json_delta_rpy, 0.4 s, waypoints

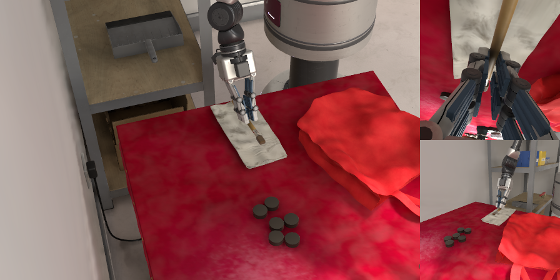R 364 416 65, -6 48 -87, -99 -13 0, 10. Camera 722 1575 1233, -15 -68 -72, -96 26 -4

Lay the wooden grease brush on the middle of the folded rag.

{"arm": {"position": {"x": 0.2, "y": 0.1, "z": -23.4}, "rotation": {"roll": -0.1, "pitch": 0.2, "yaw": -0.5}, "grip": 0.00}}
